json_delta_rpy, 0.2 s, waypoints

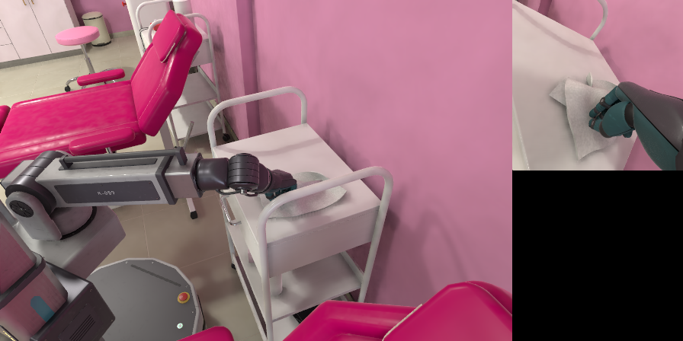R 325 -525 782, 7 -9 -99, 97 -22 8, 0, tips 15 42 124, 24 56 122, 7 51 125, -9 32 79, -18 32 70. Camera -300 -795 1453, 68 36 -63, 42 -90 -7

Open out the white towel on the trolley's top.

{"arm": {"position": {"x": -0.1, "y": 0.1, "z": -0.9}, "rotation": {"roll": 0.0, "pitch": 0.1, "yaw": 0.0}, "thumb": {"thumb_x": -0.3, "thumb_y": 5.1, "thumb_z": -1.6}, "index": {"index_x": 0.0, "index_y": -4.9, "index_z": -2.0}, "middle": {"middle_x": -0.7, "middle_y": -3.5, "middle_z": -1.4}, "ring": {"ring_x": -0.3, "ring_y": -0.4, "ring_z": -1.1}, "little": {"little_x": 0.6, "little_y": 0.5, "little_z": 1.0}}}
